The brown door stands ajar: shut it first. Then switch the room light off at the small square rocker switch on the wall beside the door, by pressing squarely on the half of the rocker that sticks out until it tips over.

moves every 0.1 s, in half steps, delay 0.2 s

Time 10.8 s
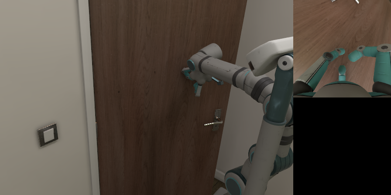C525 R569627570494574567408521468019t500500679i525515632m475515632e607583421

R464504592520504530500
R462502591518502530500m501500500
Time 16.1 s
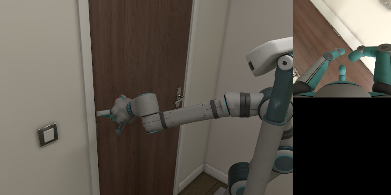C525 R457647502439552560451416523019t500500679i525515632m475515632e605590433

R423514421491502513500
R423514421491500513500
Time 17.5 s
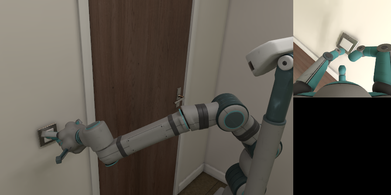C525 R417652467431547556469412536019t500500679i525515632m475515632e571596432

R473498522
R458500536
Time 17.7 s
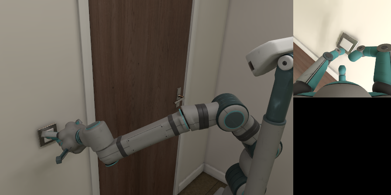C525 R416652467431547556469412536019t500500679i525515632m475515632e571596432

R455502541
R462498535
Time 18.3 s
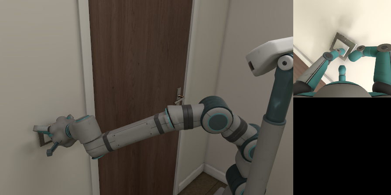C525 R405652477432547556469412536019t500500679i525515632m475515632e560600434

hold
hold
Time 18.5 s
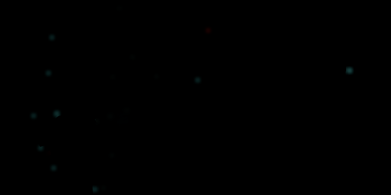C525 R404652477432547556469412536019t500500679i525515632m475515632e559600434

hold
R516500483
R542498462
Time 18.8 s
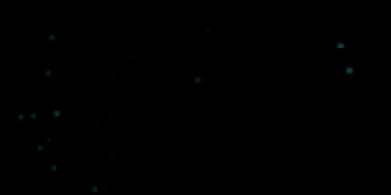C525 R404652477432547556469412536019t500500679i525515632m475515632e559600434

R565492448
R581486448
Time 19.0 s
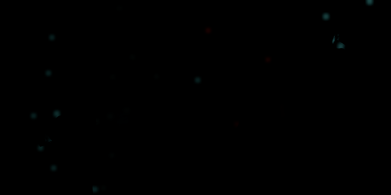C525 R407652475431547556469412536019t500500679i525515632m475515632e564599433

R589482454
R588480467
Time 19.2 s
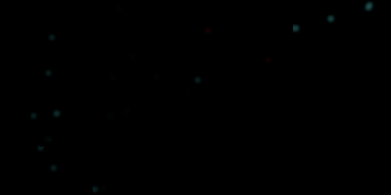C525 R415651469431546556470412536019t500500679i525515632m475515632e573596432

R571484479
R551486489
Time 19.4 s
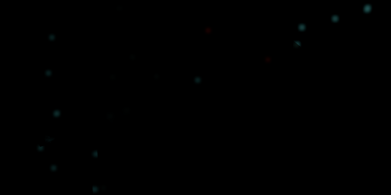C525 R425649464431546555470412536019t500500679i525515632m475515632e582594432

R528494497
hold
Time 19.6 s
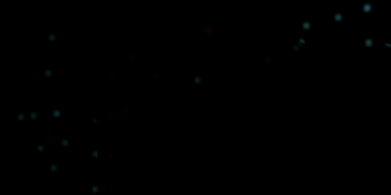C525 R432647462431546555470412536019t500500679i525515632m475515632e588593432

hold
hold
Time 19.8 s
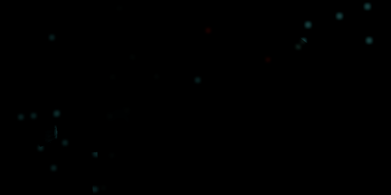C525 R434646462431546555470412536019t500500679i525515632m475515632e589592432

hold
hold
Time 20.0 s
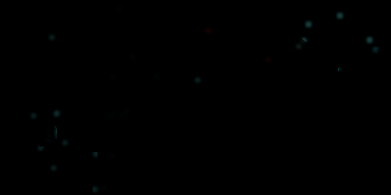C525 R434646462431547556469412536019t500500679i525515632m475515632e589592432

hold
hold
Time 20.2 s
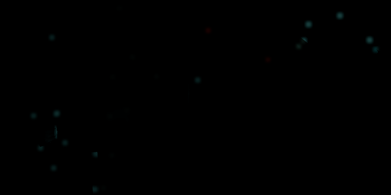C525 R434646462431547556469412536019t500500679i525515632m475515632e589592432

hold
hold
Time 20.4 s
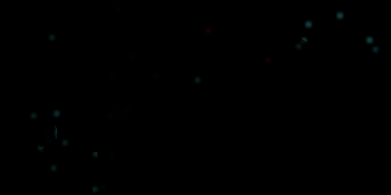C525 R434646462431547556469412536019t500500679i525515632m475515632e589592432

hold
hold
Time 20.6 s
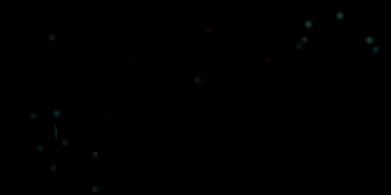C525 R434646462431547556469412536019t500500679i525515632m475515632e589592432

done
